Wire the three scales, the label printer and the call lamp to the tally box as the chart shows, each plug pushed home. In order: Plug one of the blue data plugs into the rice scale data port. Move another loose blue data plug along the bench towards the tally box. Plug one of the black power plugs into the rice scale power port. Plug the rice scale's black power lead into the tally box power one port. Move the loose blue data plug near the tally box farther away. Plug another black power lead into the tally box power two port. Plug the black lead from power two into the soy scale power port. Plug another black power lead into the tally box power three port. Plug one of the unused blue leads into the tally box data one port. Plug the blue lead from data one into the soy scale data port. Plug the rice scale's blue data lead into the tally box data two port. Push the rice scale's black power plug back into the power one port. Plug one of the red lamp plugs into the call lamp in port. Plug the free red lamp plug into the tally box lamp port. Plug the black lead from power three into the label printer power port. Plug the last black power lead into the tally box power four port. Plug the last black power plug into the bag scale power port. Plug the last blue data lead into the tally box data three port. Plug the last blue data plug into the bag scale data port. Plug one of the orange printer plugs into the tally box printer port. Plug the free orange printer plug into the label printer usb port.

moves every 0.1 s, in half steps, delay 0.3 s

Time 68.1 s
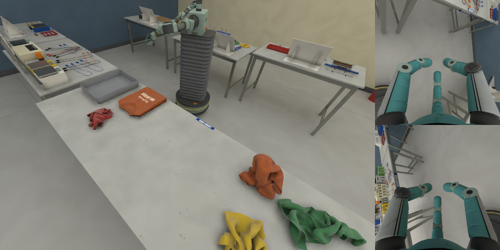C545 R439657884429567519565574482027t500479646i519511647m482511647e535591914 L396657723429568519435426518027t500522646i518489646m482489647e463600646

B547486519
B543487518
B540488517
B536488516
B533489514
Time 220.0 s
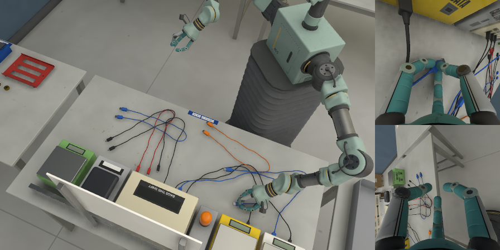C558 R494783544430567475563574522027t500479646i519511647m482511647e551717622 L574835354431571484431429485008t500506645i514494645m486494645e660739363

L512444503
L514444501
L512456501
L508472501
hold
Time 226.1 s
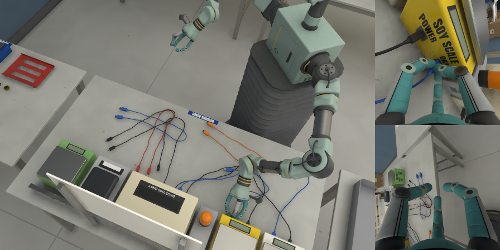C558 R494783544430567475564574522027t500479646i519511647m482511647e551717622 L563826336477560423482420443004t500500642i513494645m487494645e630747366

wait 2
Lt500496498i484505492m516506492
L504498502t500499500i499500500m501500500
L506496506t500501500i501499500m499499500
L505494510t500503500i502499500m498499500e496494500
L507486522t500504499i502498499m498498499e494492500
L505476538502502500500t500513501i506496500m495496499
L504466556508506497500t500515503i506495501m494495500
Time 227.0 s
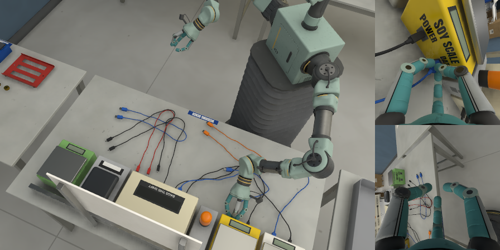C558 R494783544430567475563574522027t500479646i519511647m482511647e551717622 L563826337477560423482420443007t500501643i515494646m485493646e630747366

L501462570516512495500t500514503i504496501m497497501
L497464580527518490500t500508503i500499501m501499501
L492472584533524488500t500499502i497501501
L486480583535526484500t500497501i496502500m504502500
L482488583535526484500t500495500i495502500m504502500
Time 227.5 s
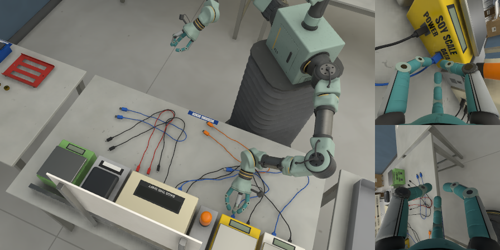C558 R494783544430567475563574522027t500479646i519511647m482511647e551717622 L564822344476563426479422441026t500517645i520489646m479489646e631744365

L476492583535526482500t500495500i495503500m504502500
L474496584535526480500t500495500i496502500m504502500
L472500584535528480500t500495500i495503500m504502500e464480506
L472504584536528478500t500495500i495503500m504502500
L472510582534528478500t500495500i495503500m504503500
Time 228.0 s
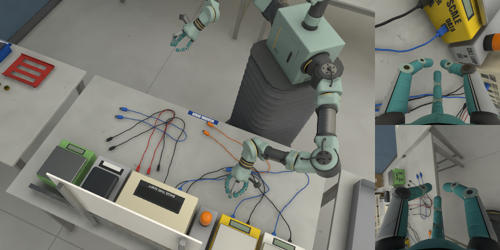C558 R494783544430567475563574522027t500479646i519511647m482511647e551717622 L561819361472580446462440430019t500514647i516491647m483490646e633739364

L477520581532526476500t500495500i495503500m504503500
L477530579532526476500t500496500i495503500m504503500
L479542573530526474500i495503500m504502500
L482552559528526474500i495503499m504502500
L487558545526524476500m505503500
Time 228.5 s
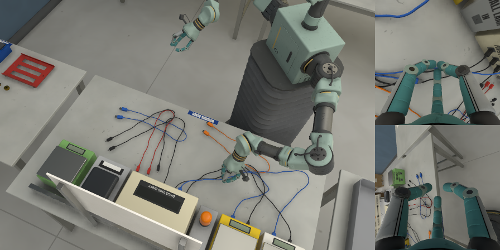C558 R494783544430567475563574522027t500479646i519511647m482511647e551717622 L556821378478593471441464428004t500507647i509495647m489494647e626736365

L492556528521520479500m505503499
L495546516517516483500t500493497i491505495m506504496
L500528506t500488493i485509490m512507491
L502512504t500483490i478513485m519511486
L505504512502502498500t500481488i476515482m521513484
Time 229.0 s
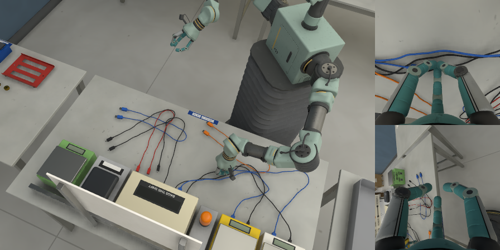C558 R494783544430567475564574522027t500479646i519511647m482511647e551717622 L552832390492599492425489435000t500507648i507496648m492496648e615740369

L506500526
L511500545
L514500559
L517502571
L521502578
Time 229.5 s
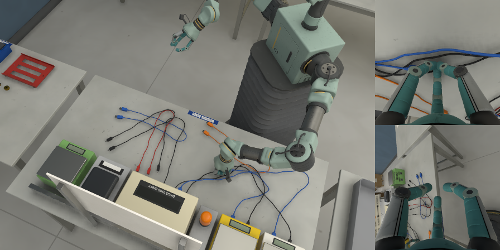C558 R494783544430567475563574522027t500479646i519511647m482511647e551717622 L552835392496600497422495438000t500505647i505496647m494496646e612743370

L523502582
L525502580t500481488m520511485
L523500574t500480488
L524500564
L521500547
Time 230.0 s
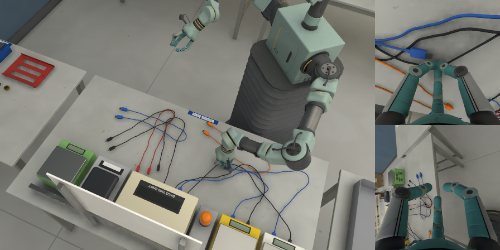C558 R494783544430567475563574522027t500479646i519511647m482511647e551717622 L555835405496600496422494438000t500506647i505497647m494498645e609743372

hold
L505502510
hold
hold
hold
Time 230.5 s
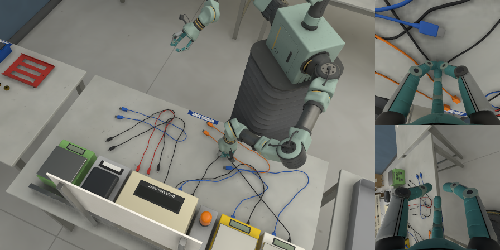C558 R494783544430567475563574522027t500479646i519511647m482511647e551717623 L558835415496600496422495438000t500506648i505498647m495498645e606744374

L506486494498508504500t500482490i480511485m517509488
L511468483495516508500t500495495i493504493m505502495
L514452463491526513500t500510498i508495498m492495500
L520440445489532517500t500515499i513493499m488492501
L524442435487536521500
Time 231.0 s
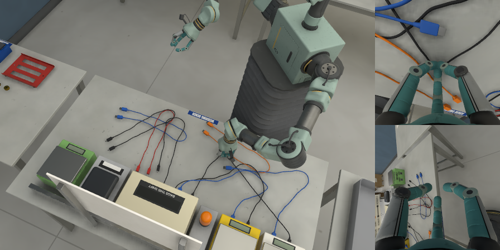C558 R494783544430567475563574522027t500479646i519511647m482511647e551717622 L558835415496600497421495439000t500506647i505497647m495498645e606744374

L531446432486536525500t500508501m492495502
L538456438486536529500
L546464447488534533500
L555474460488532535500
L560480470489528539500
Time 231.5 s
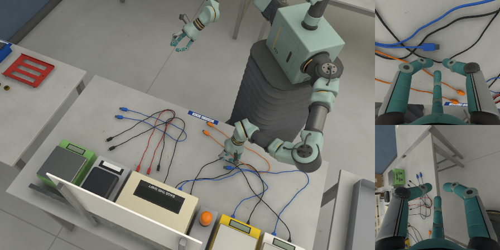C558 R494783544430567475563574522027t500479646i519511647m482511647e551717622 L561825405484598491412482457024t500521646i517490646m483490646e619739367

L563490480489526539500
L563498488491526542500
L558508496491524542500
L554518502493524544500
L544526509495522542500
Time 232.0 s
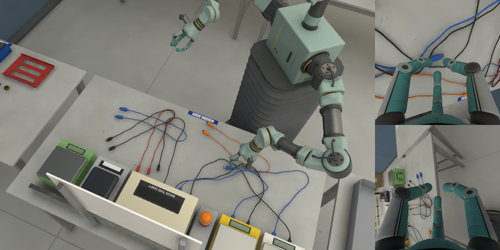C558 R494783544430567475563574522027t500479646i519511647m482511647e551717622 L570820397459590490412457478026t500521647i518489646m482489647e645738362

L533530512496522536500
L521522511498516524500
L512512507499510514500
hold
hold
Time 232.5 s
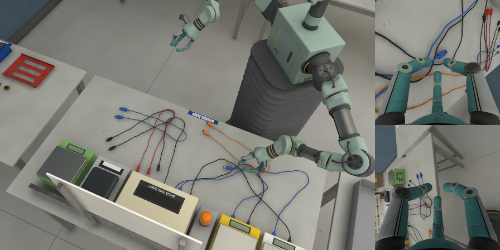C558 R494783544430567475563574522027t500479646i519511647m482511647e551717622 L579824397434575494425434493027t500521647i518489646m482489647e664740364

hold
hold
L486504501
L470510500498502500500
L450520501498506500500
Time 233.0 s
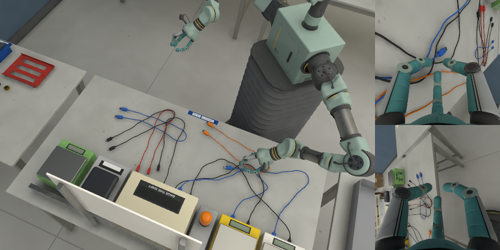C558 R494783544430567475563574522027t500479646i519511647m482511647e551717622 L580825398430571497429429497027t500521647i518489646m482489647e665741364

L438526498
L436532500500506500500e432528497
L440534500500504500500e432528499
L456534501e444526502
L472530502e458522503
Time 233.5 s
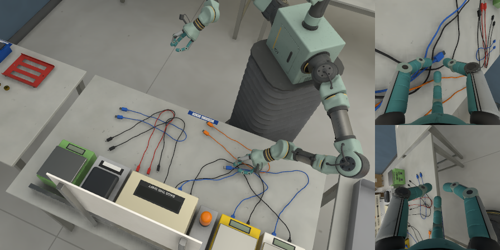C558 R494783544430567475563574522027t500479646i519511647m482511647e551717622 L573829397430571498429430499027t500521647i518489646m482489647e660744364

L486518503
hold
hold
Li501497502
Li501496502m499498501
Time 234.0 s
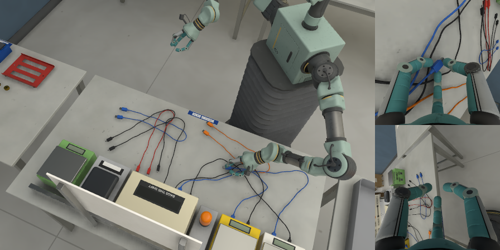C558 R494783544430567475563574522027t500479646i519511647m482511647e551717622 L565834398430571499429430500025t500521647i518492645m482491646e650748364

Lt500496500i498498502m503500501
Lt500495500i497499501m504501501
Lt500495500i497499501
Lt500495500i496500501m499498500
Lt500495500i498498501
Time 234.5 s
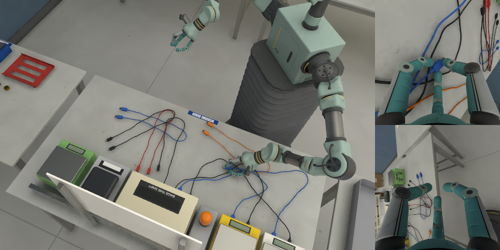C558 R494783544430567475563574522027t500479646i519511647m482511647e551717622 L565835398430571499429430500022t500520647i517493646m483492646e649748364

Lt500495500i500497501
Lt500495500
L502502502t500495500
Lt500495500
Lt500497499i495500499m504501499
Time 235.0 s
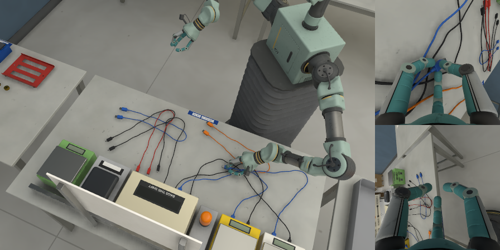C558 R494783544430567475563574522027t500479646i519511647m482511647e551717622 L565835398430571499429430500015t500512647i515495646m483492646e649748364

L502500502t500495497i491502497m508503497
L502492502t500495497
L504478502t500494497i491502497m509504497
L506462502t500494497i490503496m509504496
L510450503t500495497i489504495m511505495
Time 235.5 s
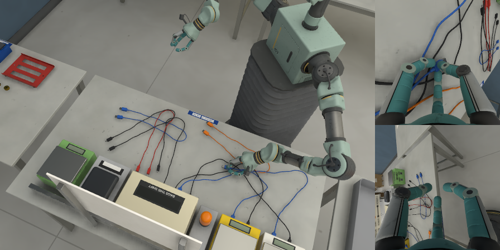C558 R494783544430567475563574522027t500479646i519511647m482511647e551717622 L565835398430571499429430500011t500508646i514495646m484492646e649749364

L514446503t500495497i488504494m512505494
L514450503t500494497i487505494m513506494
L512464503t500494497i487505493m514506493
Lt500493496i486506492m515507492
Lt500493496i485506492m516507492
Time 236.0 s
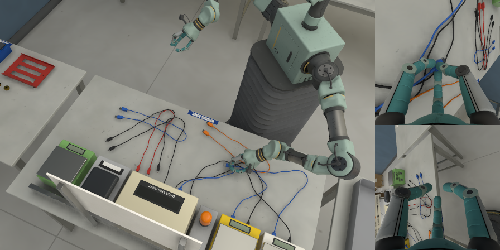C558 R494783544430567475563574522027t500479646i519511647m482511647e551717622 L566827398430571499429430500008t500505644i513495646m484493646e652745363

hold
hold
L490486499500492502500
L474474496500482502500
L452464495500470504500
L434460494500460504500
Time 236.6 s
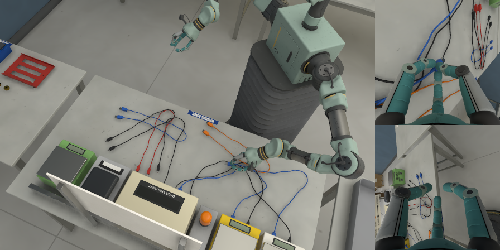C558 R494783544430567475563574522027t500479646i519511647m482511647e551717622 L567824398430571499429430500007t500504644i513495646m485493646e655742363

L422462493498454504500
L416464492498452504500
L416468490498452504500t500492496i484506491m517508491e385518516
L416470490498450504500t500493496i485506492m516507492e378518524
L414474490498450504500e378518530
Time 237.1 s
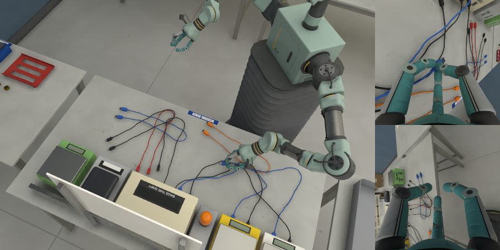C558 R494783544430567475563574522027t500479646i519511647m482511647e551717622 L558819396430570486432428486007t500504644i513495646m485493646e645745363

L412476490496450504500i484506491m517508491
L411478488496450504500t500491494i481507489m519509489
L409478488496450502500t500493496i483506491m517507491
L409480486498450502500
L411480486498452502500t500492495i481507489m519508489
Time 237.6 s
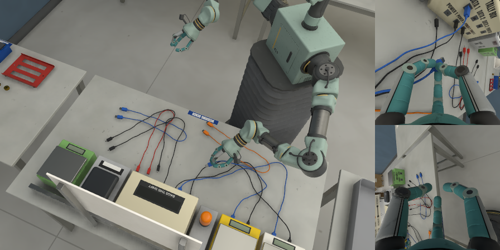C558 R494783544430567475563574522027t500479646i519511647m482511647e551717622 L540814394437568462442426466006t500503644i513495646m485493646e623749368

L413482484496452504500t500494497i483506491m517507491
L413484482496452504500t500495497i484505492
L411486480496450502500t500494497i483506491
L410488474496450502500t500492495i481507489m519508489
L412490468496450502500t500491494i479508487m521509487
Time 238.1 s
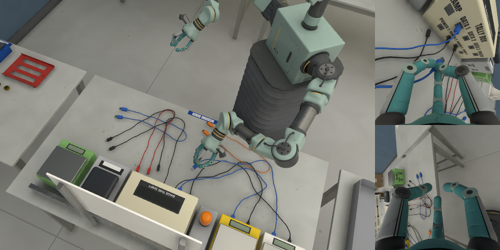C558 R494783544430567475564574522027t500479646i519511647m482511647e551717622 L522810390452566442457425450006t500503644i513495646m485493646e601752379

L417494458496454502500t500490493i478509486m522510486
L431500449498464502500t500491494
L446508442498478502500m522509487
L462510443i478508487
L475508450
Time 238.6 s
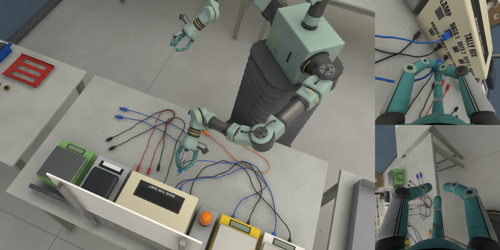C558 R494783544430567475564574522027t500479646i519511647m482511647e551717622 L505809384474564427476423441005t500502643i512495646m485493646e582753396

L488502465
hold
L501498492t500496498i484504491m517505491
hold
hold
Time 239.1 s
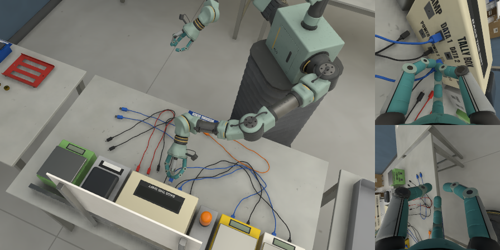C558 R494783544430567475563574522027t500479646i519511647m482511647e551717622 L496811374482563425483422439005t500502643i512496646m485493646e574753406

Li483504491
L502498498500502502500t500493496i480506489m520508489
L498500496495504508500i479507488m521508488
L496500494495504510500
L497500492495504508500
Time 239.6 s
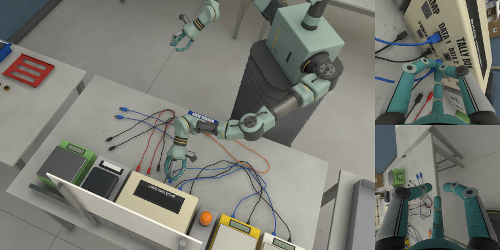C558 R494783544430567475563574522027t500479646i519511647m482511647e551717623 L495811374481563425483422440006t500502643i513495646m485493646e574753406

L497498490
L499498488i478506488
L499498488
L499496488
L499496488m522508488
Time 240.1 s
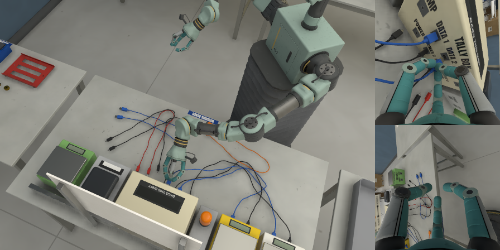C558 R494783544430567475563574522027t500479646i519511647m482511647e551717623 L494811372477560424485420442005t500502643i513495645m485493646e575754406

L499496488
L499496488
L499496490
L499496490
L501496488t500493495i477507486m523508486
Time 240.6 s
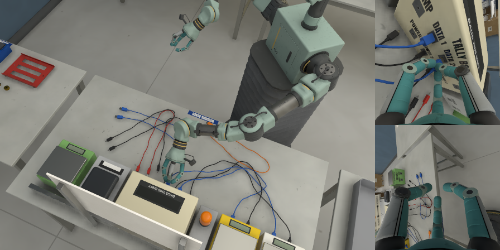C558 R494783544430567475563574522027t500479646i519511647m482511647e551717623 L493811370477560424485420442005t500502643i512495646m485493646e574754406

L501498484t500491494i474508484m526510484
L499498484t500489493i472510481m528511481
L499498484i471510480m529512480
L499498482
L499498480i472510481
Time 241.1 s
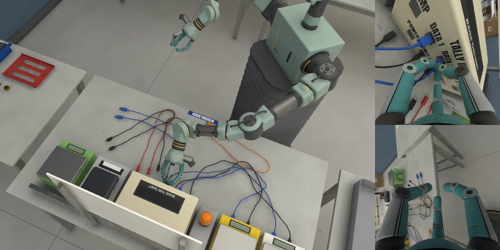C558 R494783544430567475563574522027t500479646i519511647m482511647e551717622 L492811368476560424485420442004t500501642i512495645m486493646e574754407

L499498478
Lt500491494
hold
L505498488
L506498494
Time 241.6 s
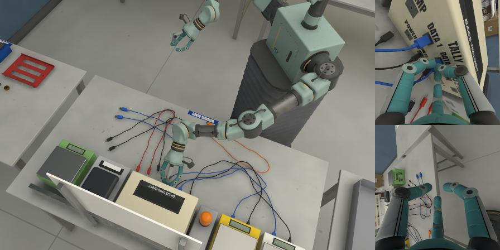C558 R494783545430567475563574522027t500479646i519511647m482511647e551717622 L491811367477561424484420441004t500500642i512494645m486492646e573754409

L508498499t500492495i471511480
L508498501
L508498503i471510480m530512479
Li470510480
Li470510479
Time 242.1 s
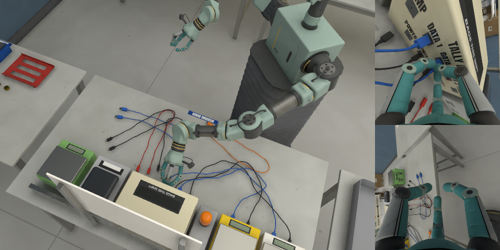C558 R494783544430567475564574522027t500479646i519511647m482511647e551717622 L491811367476560424485420442004t500500642i512495645m486492646e573754408

Lt500497498i475507485m524508486
Lt500498499i476506486m523507487
Lm523508486
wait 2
L508496501
Lm524507486
hold
L508496501t500496498i474506485m525508485
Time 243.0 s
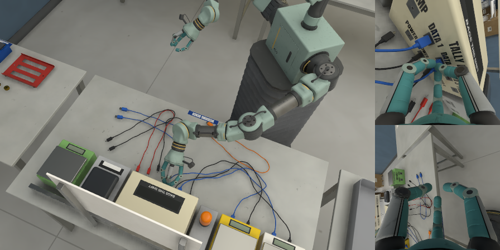C558 R494783544430567475563574522027t500479646i519511647m482511647e551717623 L492811367476560424485420442005t500502643i512495645m485493646e574754408

Lt500494496i472508482m527510482
Lt500492495i470509479m530511480
Lt500491494i469509478m531512478
Lt500494496i476508484m524510485
Lt500498499i491503496m509503496
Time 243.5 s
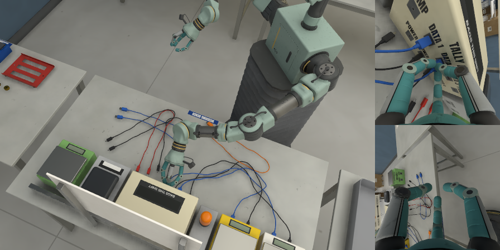C558 R494783544430567475564574522027t500479646i519511647m482511647e551717623 L492811367476560424485420442004t500501643i512495645m485493646e574754407

L508496503t500501500i501500500m499500500
L508494507t500502500i502498500m498499500
L509492511t500503500i503498500m498498500
L513480519t500504500i503497499m498498499e496490496
L518466527t500514502i506495500m494495500e503482484
L534450532504502498500t500514503i503496501m496496501e519470459
L552440532508504497500t500512503m499498501
